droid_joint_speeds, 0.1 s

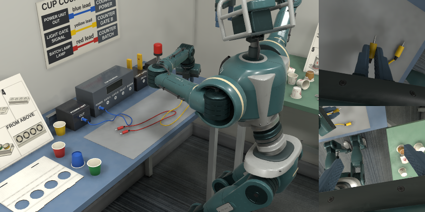R joints -4 125 36 99 -47 109 -151, 329 -351 355, 0 0 -100, 0 -100 0, 110. L joints 90 -11 -91 72 87 -70 8, 423 -211 61, 9 -31 -95, -97 -25 0, 11. Torso joints 312. Base. Camera -502 1324 940, 51 -71 -49, -82 -58 -2

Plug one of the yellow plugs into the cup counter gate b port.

[0.00, 0.00, 0.00, 0.00, 0.00, 0.00, 0.00, 0.00, 0.04, 0.23, 0.03, 0.02, -0.06, -0.05, 0.34, 1.00, 0.000, 0.000, 0.000, 0.00]
